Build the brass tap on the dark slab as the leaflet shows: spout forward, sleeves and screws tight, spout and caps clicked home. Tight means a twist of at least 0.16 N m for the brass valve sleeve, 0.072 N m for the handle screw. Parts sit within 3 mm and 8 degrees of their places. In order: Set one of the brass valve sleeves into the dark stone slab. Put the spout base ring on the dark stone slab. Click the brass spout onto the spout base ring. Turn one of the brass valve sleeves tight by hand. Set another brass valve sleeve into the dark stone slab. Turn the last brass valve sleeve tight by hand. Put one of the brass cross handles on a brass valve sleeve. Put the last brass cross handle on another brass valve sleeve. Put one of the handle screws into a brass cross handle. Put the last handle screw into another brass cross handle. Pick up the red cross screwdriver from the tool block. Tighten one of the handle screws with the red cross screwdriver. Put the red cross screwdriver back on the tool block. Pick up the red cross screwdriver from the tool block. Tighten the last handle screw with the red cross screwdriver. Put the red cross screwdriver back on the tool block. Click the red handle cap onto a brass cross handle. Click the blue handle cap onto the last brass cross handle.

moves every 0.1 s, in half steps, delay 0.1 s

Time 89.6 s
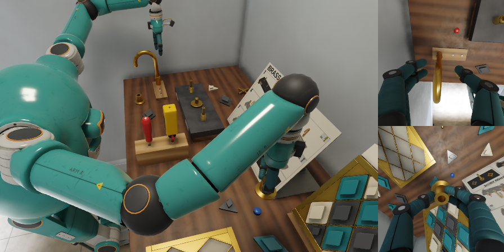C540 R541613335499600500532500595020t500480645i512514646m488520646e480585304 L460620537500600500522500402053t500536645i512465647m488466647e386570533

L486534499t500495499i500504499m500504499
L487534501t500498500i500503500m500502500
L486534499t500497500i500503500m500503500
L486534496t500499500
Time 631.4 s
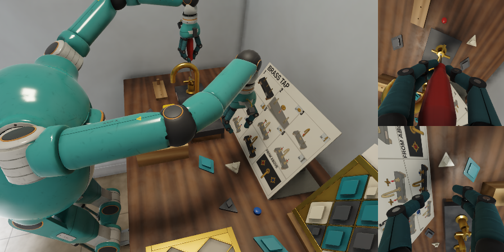C540 R539634407500600500402500478044t500469646i512530647m488530647e489585352 L499612498500600500585500552012t500515645i512487646m488484646e426554514

L500506500
hold
L502504499
hold
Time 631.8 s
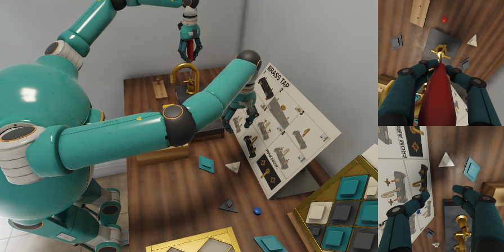C540 R539634407500600500402500478044t500469646i512530647m488530647e489585352 L499613498500600500585500552012t500515645i512487646m488484646e426555514

L500500500
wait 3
L499500503
hold
hold
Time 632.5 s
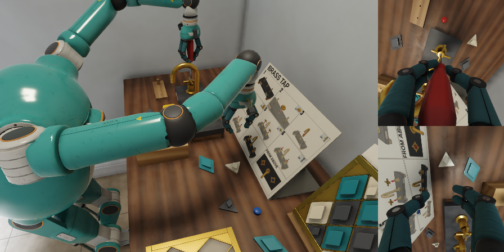C540 R539634407500600500402500478044t500469646i512530647m488530647e489585352 L499613498500600500585500552012t500515645i512487646m488484646e426555514

hold
L500500500
L500502500
L500506500
L498508501
L498508501
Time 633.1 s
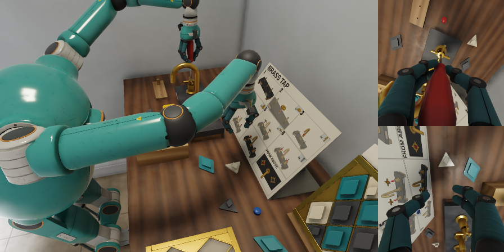C540 R539634407500600500402500478044t500469646i512530647m488530647e489585352 L499614498500600500585500552012t500515645i512487646m488484646e426555514

L498510501
L499512503
L499514503
hold
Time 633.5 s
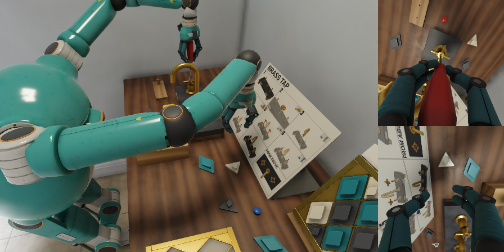C540 R538634407500600500402500478044t500469646i512530647m488530647e489585352 L499614498500600500585500552012t500515645i512487646m488484646e426555514

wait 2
L499516503
L499520503
L499522503
L499526503
L499530503
L499532503e503502501
L499532505499506503500
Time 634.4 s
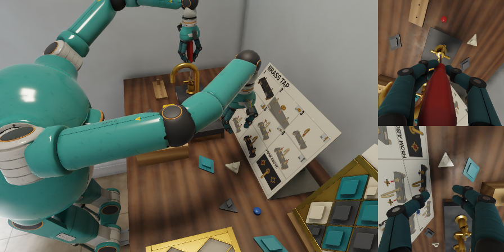C540 R538634407500600500402500478044t500469646i512530647m488530647e489585352 L499614498501600500585499552012t500515645i512487646m488485646e426555514

L499534505499530503500
L499534503500556504500
L499534503500570504500
L500534504500574504500
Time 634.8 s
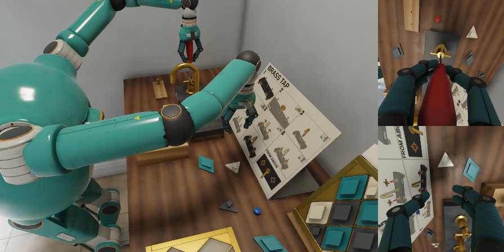C540 R538634407500600500402500478044t500469646i512530647m488530647e489585353 L499614498501600500598499520012t500515645i512487646m488485646e426556515

L500534504499574503500
L499532503499570503500e502512503
L498532504500544504500
hold
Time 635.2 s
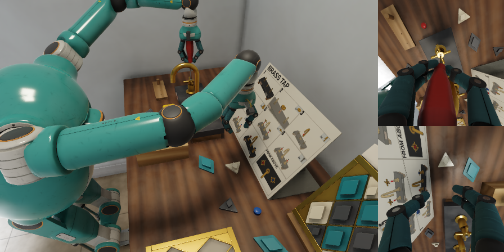C540 R538635407500600500402500478044t500469646i512530647m488530647e489586352 L499614498501600500597499474012t500515645i512487646m488485646e426557515

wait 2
L498534504
hold
L499538505
L499540505
L498544504
L498548504
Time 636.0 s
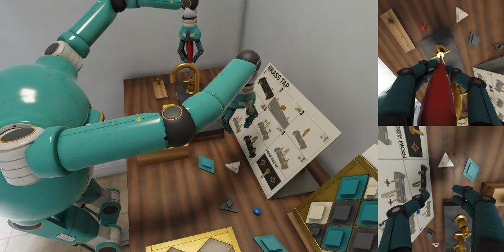C540 R538634407500600500402500478044t500469646i512530647m488530647e489585352 L499614498501600500596499474012t500515645i512487646m488485646e426557515

hold
L497550506499508505500
L497550506499546505500
L497552506500586504500
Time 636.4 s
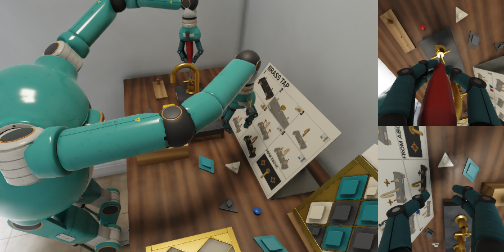C540 R538634407500600500402500478044t500469646i512530647m488530647e489585352 L499614498502600500595498467012t500515645i512487646m488485646e426558515

L497552506500606504500
L498552508501610506500e505522509
L498552508500612507500
L498552508500612507500
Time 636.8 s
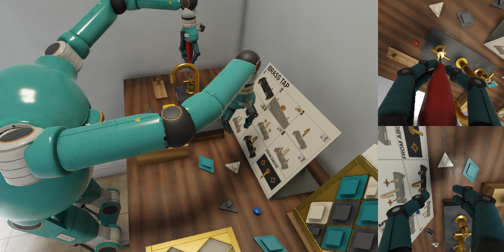C540 R538633407500600500402500478044t500469646i512530647m488530647e489585352 L499614498502600500544499410012t500515645i512487646m488485646e426560517

L498552508501610506500e504522507
L498552508500602504500
L498552508500564504500
L499552510501524506500
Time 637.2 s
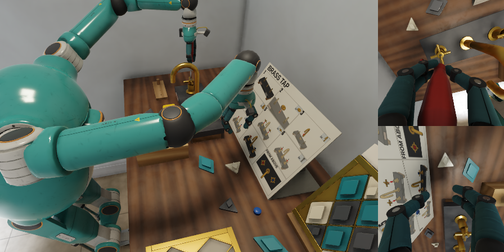C540 R538634407500600500402500478044t500469646i512530647m488530647e489585352 L499614498502600499471500404012t500515645i512487646m488485646e426562517

hold
hold
hold
hold
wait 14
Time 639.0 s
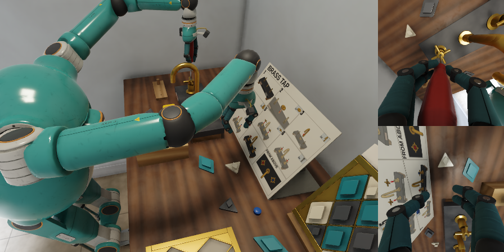C540 R538633407500600500402500478044t500469646i512530647m488530647e489585352 L499614498502600500467500406012t500515645i512487646m488485646e426562517

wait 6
L500554507
hold
L498556508501508506500
L499556510501544506500
L501558509501584506500e504522507
L501558509501602506500
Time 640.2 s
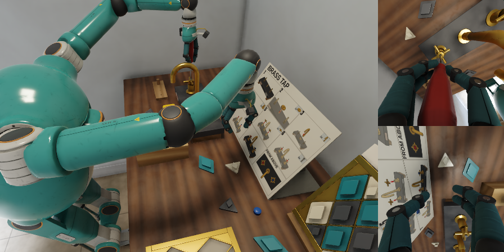C540 R538633407500600500402500478044t500469646i512530647m488530647e489585352 L499614497502600500447501415012t500515645i512487646m488485646e426562517

L506504506500496500500
hold
hold
L500508500
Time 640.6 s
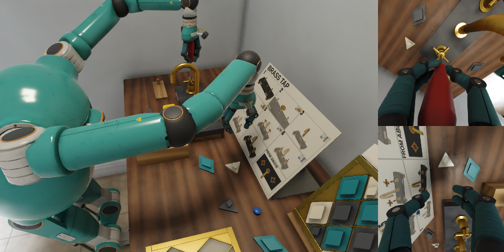C540 R539634408500600500402500478044t500469646i512530647m488530647e489585352 L499614498501600499440500420012t500516645i512488646m488485646e426562518

hold
L503510501500500500500
L501512502
L501516502
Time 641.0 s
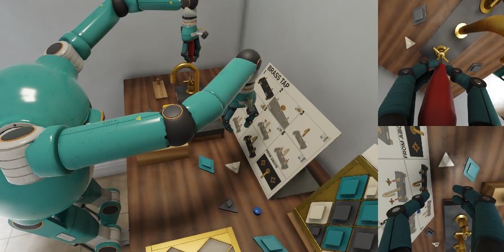C540 R539633407500600500402500478044t500469646i512530647m488530647e489585352 L499614498502600499441500419012t500516645i512488646m488485646e426562518

L501524502501500502500
L502530503
L501536506
L502542508
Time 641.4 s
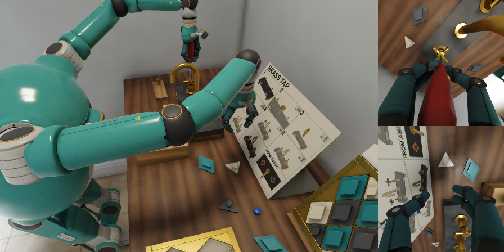C540 R538633407500600500402500478044t500469646i512530647m488530647e489585352 L499614498502600499441501419012t500515645i512488646m488485646e426563518

L502546508502500503500
L503550510
L502552511
L502552511500508504500
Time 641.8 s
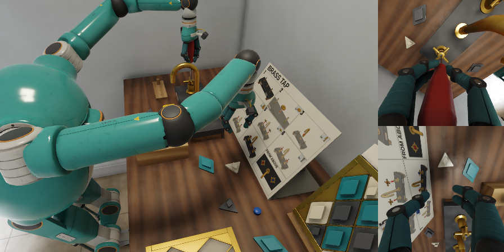C540 R538633407500600500402500478044t500469646i512530647m488530647e489585352 L499614498502600500441501419012t500516645i512488645m488486646e427563518

L502552511502532503500
L502552511503558505500e502514503
L502552511503578505500
L502552511502590503500
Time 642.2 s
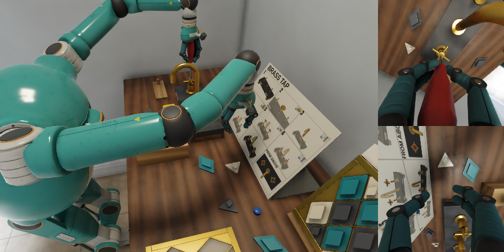C540 R538634407500600500402500478044t500469646i512530647m488530647e489586352 L499614498501600499420501441012t500516645i512488645m488486646e427563517

R506502506 L506504506498488501500
hold
L505508501502480499500
hold
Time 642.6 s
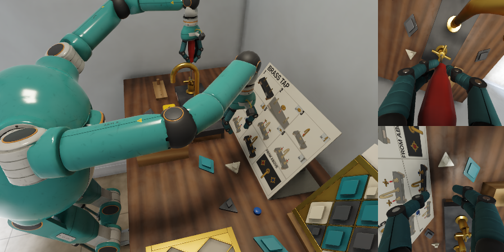C540 R539634408500600500402500478044t500469646i512530647m488530647e490586352 L500614498500600498418499443012t500516645i512489646m488486646e427564517

L501508502
L502502503
L502486503
L498472501502496499500
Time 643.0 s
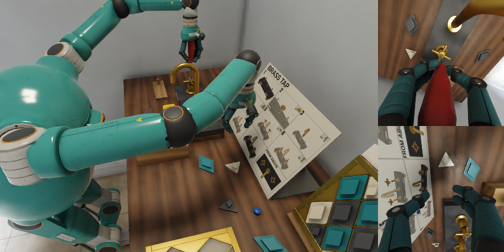C540 R539634408500600500402500478044t500469646i512530647m488530647e489586352 L500614498501600499418500443012t500516645i512488646m488486646e427563517

L488468495502488499500
L474474492503478501500e479480503
L457482486503470501500
L445490481501466502500
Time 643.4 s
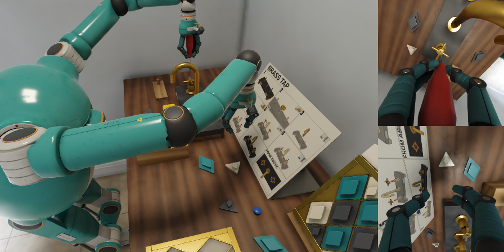C540 R539634408500600500402500478044t500469646i512530647m488530647e489585352 L496607497501600501425501433012t500515645i512488646m488485646e423559518

L441496479498464501500
L443498478498464501500
L440498473500464500500
L436496470500464500500
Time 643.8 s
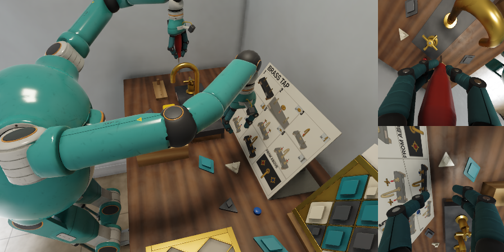C540 R539634408500600500402500478044t500469646i512530647m488530647e489585352 L483606493501600501446501416012t500515645i512488646m488485646e413559523

L434496471498464501500
L439498471498464501500
L442498469498464501500e468492505
L446498464499464503500
